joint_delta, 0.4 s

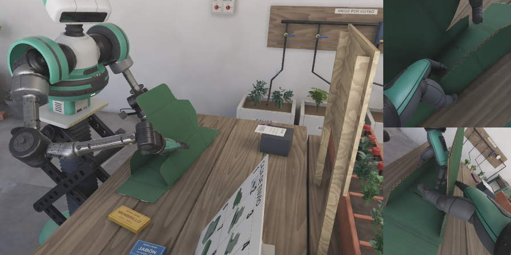R joints 38 43 -29 92 93 -80 -64, 486 -167 838, 1 18 -98, 5 98 18, 82, tips 97 51 85, 24 142 99, 4 154 102, -18 145 97, -40 123 85. L joints 28 17 -57 120 0 -90 48, 397 -33 799, 0 0 -100, -97 23 0, 69, tips 18 -19 124, 21 -104 125, 4 -102 126, -13 -105 122, -28 -102 104. Torso joints 230. Base. Camera 906 -1038 1406, -32 86 -41, 94 35 0

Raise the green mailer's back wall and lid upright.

R486506504511499509492499t499501500i504500500m500500500l500500500 L500500503496506501497498t500498500i500500500m500499500r500500499l500499499 B500500500
